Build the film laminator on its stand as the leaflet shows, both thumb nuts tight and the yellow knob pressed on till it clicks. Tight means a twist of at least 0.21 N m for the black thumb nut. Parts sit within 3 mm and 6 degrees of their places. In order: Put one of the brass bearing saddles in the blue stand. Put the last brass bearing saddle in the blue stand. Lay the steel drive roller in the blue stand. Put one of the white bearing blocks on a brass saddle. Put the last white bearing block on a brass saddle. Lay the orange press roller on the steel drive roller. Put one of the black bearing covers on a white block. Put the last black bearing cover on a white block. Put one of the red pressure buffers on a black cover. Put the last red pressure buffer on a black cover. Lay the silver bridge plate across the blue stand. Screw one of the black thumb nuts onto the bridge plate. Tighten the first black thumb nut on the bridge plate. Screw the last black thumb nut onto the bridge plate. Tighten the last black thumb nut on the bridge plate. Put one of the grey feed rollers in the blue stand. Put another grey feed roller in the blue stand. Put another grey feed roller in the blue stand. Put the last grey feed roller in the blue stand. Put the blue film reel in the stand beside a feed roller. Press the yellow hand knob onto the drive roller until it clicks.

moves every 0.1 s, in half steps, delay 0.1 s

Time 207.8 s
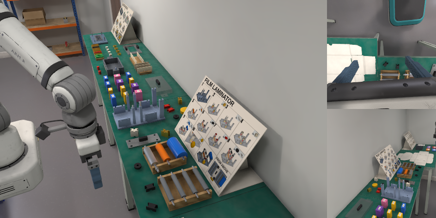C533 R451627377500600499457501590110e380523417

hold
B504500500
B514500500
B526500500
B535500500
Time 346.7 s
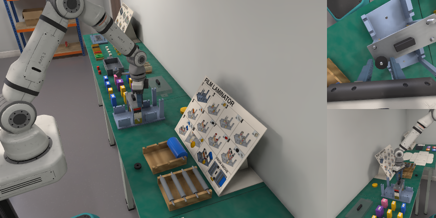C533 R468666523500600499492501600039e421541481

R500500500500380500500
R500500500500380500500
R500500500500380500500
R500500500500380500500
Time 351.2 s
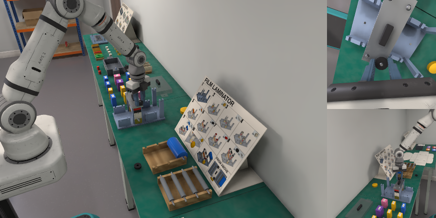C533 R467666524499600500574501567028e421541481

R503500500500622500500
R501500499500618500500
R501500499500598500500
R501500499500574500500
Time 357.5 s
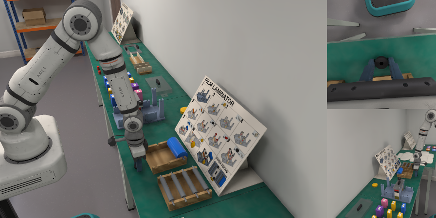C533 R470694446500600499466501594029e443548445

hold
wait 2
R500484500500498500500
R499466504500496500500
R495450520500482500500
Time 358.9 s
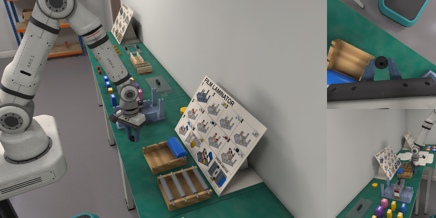C533 R466674466501600499416501554029e424534455

R487470554501440501500
R487472551501440501500
R487472551500438500500
R488474550500438500500
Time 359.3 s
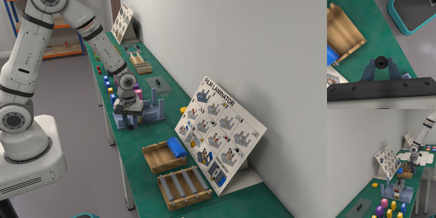C533 R464668477501600499401501514029e418531459

R488474550500438500500
R491476550501440501500
R493476551500440500500
R491478550500440500500
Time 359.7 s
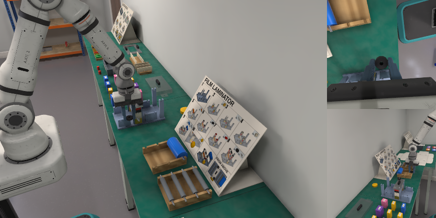C533 R462663488501600500404501471029e413530462

R490480551500438500500
R491480553501438501500
R493482554501440501500
R493486554500440500500
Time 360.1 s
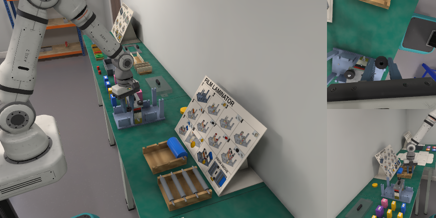C533 R460658501501600500430501429029e410529465

R491488555500440500500
R491488555500438500500
R491490558503438500500
R491494558501440501500
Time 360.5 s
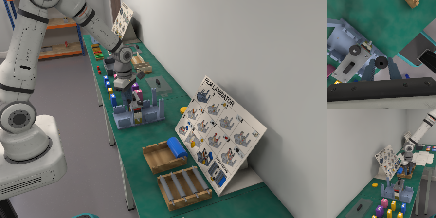C533 R458656513501600500466500406029e408530469

R491494561500440500500
R492496564500440500500
R490498565501438501500
R490502568501438501500
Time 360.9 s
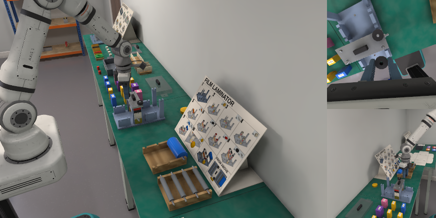C533 R456655526500600500508500400029e408532475

R489504572500440500500
R488508577501442499500
R490512577503446500500
R492518567501456501500
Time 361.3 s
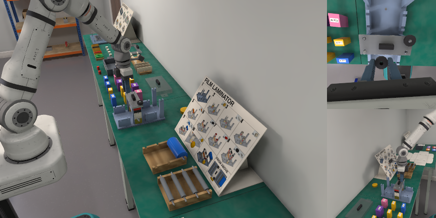C533 R452656541500600501549501413029e409536483

R493522554500466500500
R494520536500476500500
R496516518501486499500
R500510506
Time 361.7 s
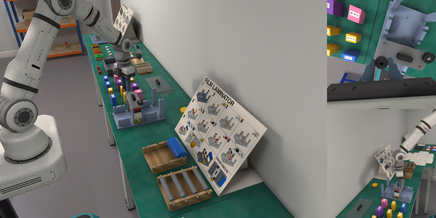C533 R451660551499600500567501426029e410542491

R500504500500498500500
R500500500
hold
hold
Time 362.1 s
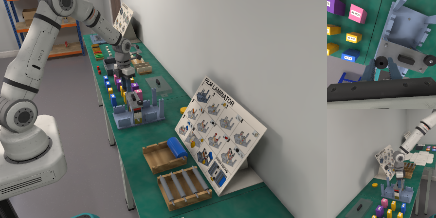C533 R451661551500600501569501427029e410542492

R499500499
R499502499
R499506499
R499508499
R500510500
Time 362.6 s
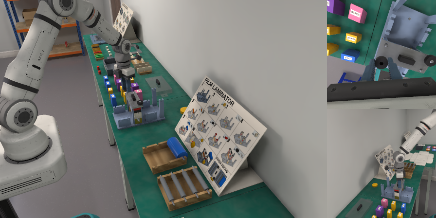C533 R450662551500600501568501427029e410543492

R500510500
R500514500
R501516501
R501510501503500500500
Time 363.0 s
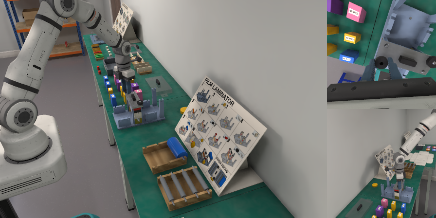C533 R450664551499600500568501427029e411544493

R501506501
R501504501
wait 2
R501504501500526500500
R501504501500556500500
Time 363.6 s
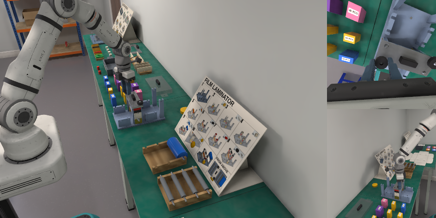C533 R450665551500600501568501427029e411544494

R501504501501586499500
R501504501501606499500
R501504501500618500500
R501504501500622500500
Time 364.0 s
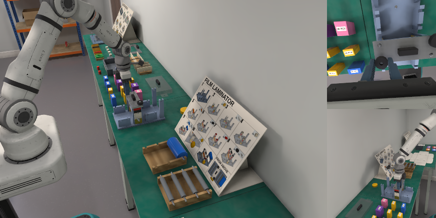C533 R451665551500600501522501402029e411544494

R501504501500622500500
R501504501500622500500
R501502501500622500500
R501502501500622500500
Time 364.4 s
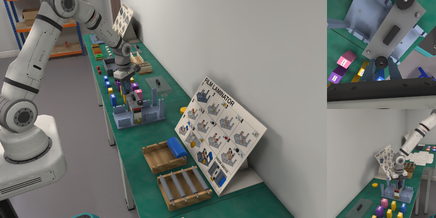C533 R452665550501600500441501419029e411544494

R501502501500622500500
R503502500500620500500
R501502501500620500500
R501502501500622500500
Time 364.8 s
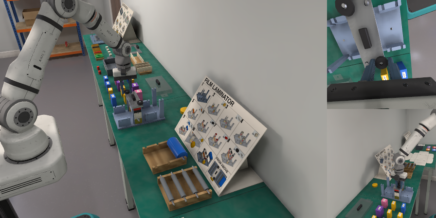C533 R452665549501600500402501480029e411544494

R501502501500622500500
R501502501500622500500
R500502500500622500500
R500502500500622500500
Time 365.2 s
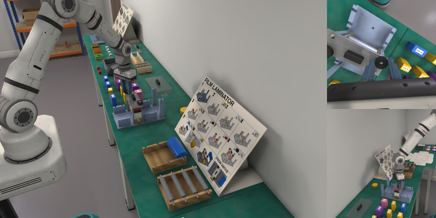C533 R451665548500600499427501568029e412544494

R500502500500622500500
R500502500500622500500
R500502500500620500500
R500502500500620500500
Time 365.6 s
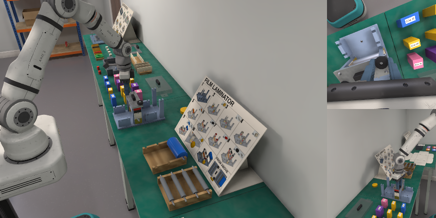C533 R450665548499600499492501600029e412544494

R500502500500622500500
R500502500500622500500
R500502500500622500500
R500502500500622500500
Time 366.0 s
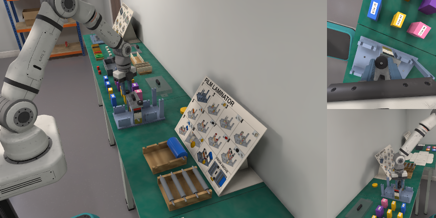C533 R449665549499600500576501565029e412544494

R500502500500622500500
R500502500500616500500
R500502500500594500500
R501502501500564500515
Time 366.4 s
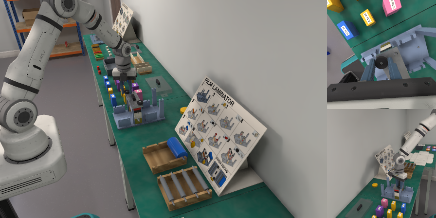C533 R449665550499600501599501487029e411544494

R501502501500534500510
hold
hold
R499498499
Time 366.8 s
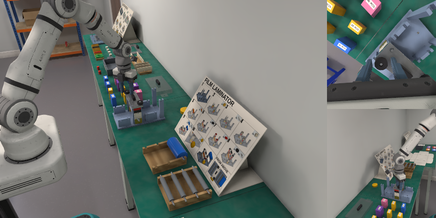C533 R450666551499600501591501458039e412544494

hold
R500500500500496500500
R500500500500474500500
R500500500500448500500
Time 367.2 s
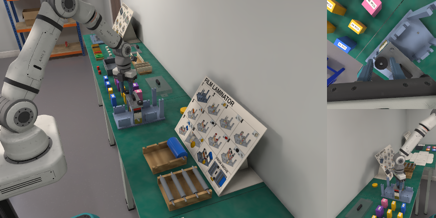C533 R450665551499600501591501459039e412544494

R499500499500416500500
R499498499500394500500
R500498500500384500500
R500500500500382500500
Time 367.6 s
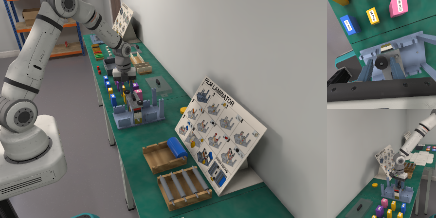C533 R449665550499600500598501521039e411544494

R500500500500380500500
R500500500500380500500
R500500500500380500500
R500500500500380500500
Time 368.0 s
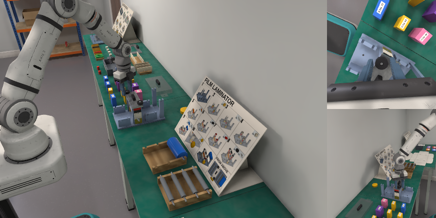C533 R449665549499600500549501587039e411544494

R500500500500382500500
R500498500500382500500
R500498500500380500500
R500500500500380500500
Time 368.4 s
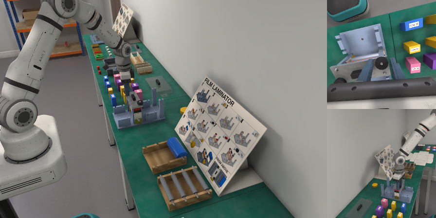C533 R450665548500600499468501595039e412544494

R500500500500380500500
R500500500499380499500
R500500500499380499500
R500500500500382500500
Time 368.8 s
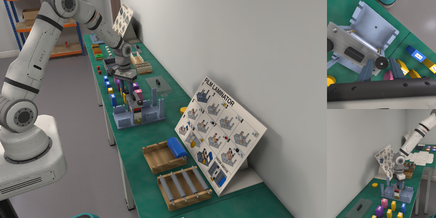C533 R452665548501600499413501549039e412544494

R500500500500382500500
R500498500500380500500
R500498500500380500500
R500500500500380500500
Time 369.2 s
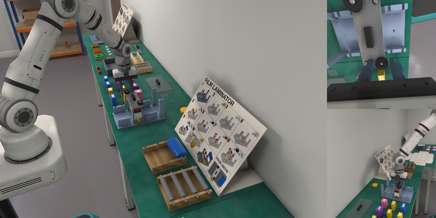C533 R453665549501600500409501458039e412544494

R500500500500382500500
R499500501500382500500
R499500501500380500500
R500500500500380500500
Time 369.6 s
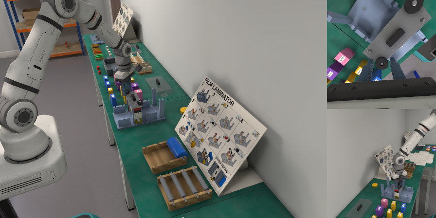C533 R452665550501600501461501408039e412544494

R500500500500380500500
R499500499500384500500
R499500499500402500500
R500498500500426500480
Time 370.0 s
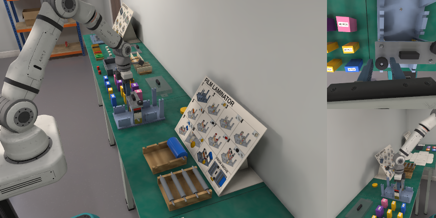C533 R451666551500600501550501414039e412544494

R500498500500458500500
hold
hold
hold
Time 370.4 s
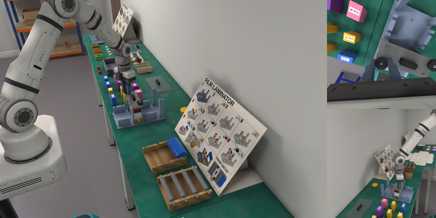C533 R451665551500600501571501430027e411544494

hold
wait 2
R500500500501526501500
R500500500500554500500
R500500500500586500500
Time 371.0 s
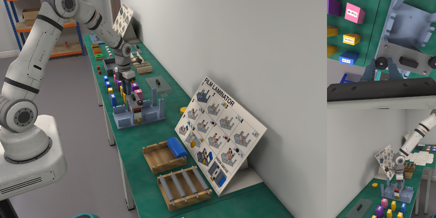C533 R451665551499600501562501422027e412544494

R500500500500606500500
R500500500500618500500
R500500500500620500500
R500500500500622500500
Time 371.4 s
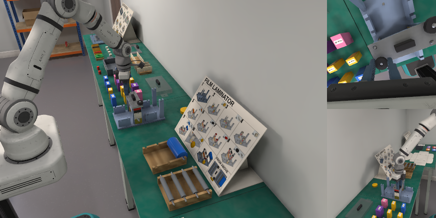C533 R452665551500600501504501400027e412544494

R500500500500622500500
R500500500500620500500
R500500500500620500500
R500500500500620500500
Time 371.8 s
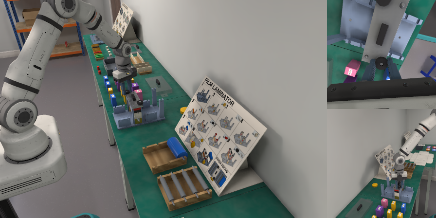C533 R453665549501600500420501439027e412544494

R500500500500622500500
R500500500500622500500
R500500500500620500500
R500500500500620500500
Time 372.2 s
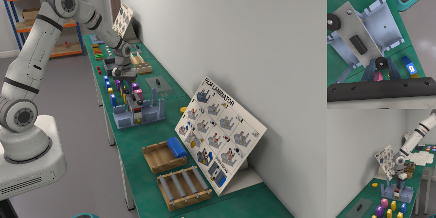C533 R452665548501600499402501520027e412544494

R500500500500620500500
R500500500500620500500
R500500500500622500500
R500500500500622500500
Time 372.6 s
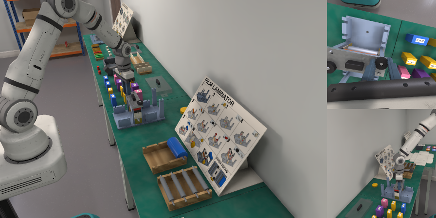C533 R450665548500600499450501587027e412544494

R500500500500620500500
R500500500500620500500
R500500500500620500500
R500500500500622500500
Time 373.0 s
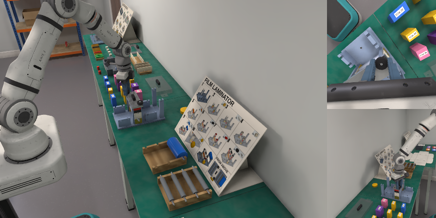C533 R449666548499600499532501595027e412544494

R500500500500622500500
R500500500500620500500
R500500500500620500500
R500500500500620500500
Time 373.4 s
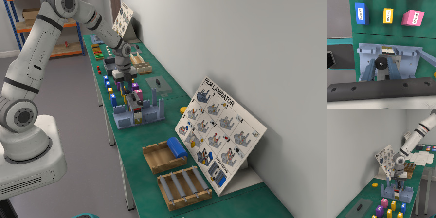C533 R449666550499600500592501539027e412544494

R500500500500616500500
R500500500500592500500
R500500500500564500514
R500500500500534500512
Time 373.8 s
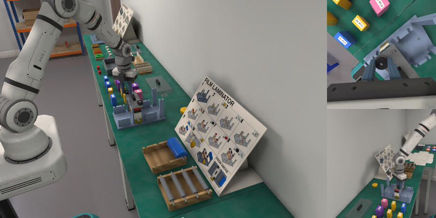C533 R450666551499600501595501468027e412544494

hold
hold
R500500500500494500500
R500500500500474500500
